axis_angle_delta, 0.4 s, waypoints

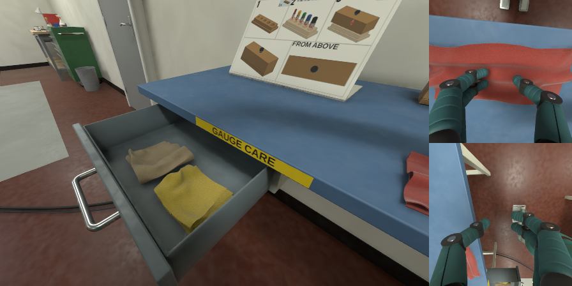R 273 -402 985, 1 0 -100, -100 0 -1, 36, tips 0 -27 146, 12 26 146, -12 26 147. L 463 -129 882, 2 2 -100, -2 100 2, 42, tips 0 30 145, 12 -29 147, -12 -29 147. Base. Head 46 36. Camera 168 63 1031, 57 58 -58, 72 -70 0

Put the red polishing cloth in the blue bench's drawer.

right gripper: 3.6; thumb: 0.0 0.0 0.0; index: 0.0 0.0 0.0; middle: 0.0 0.1 0.0
left position: 0.0 0.0 -0.7; gripper: 4.2; thumb: 0.0 0.0 0.0; index: 0.0 -0.1 0.0; middle: 0.0 -0.1 0.0
head: -0.1 0.0
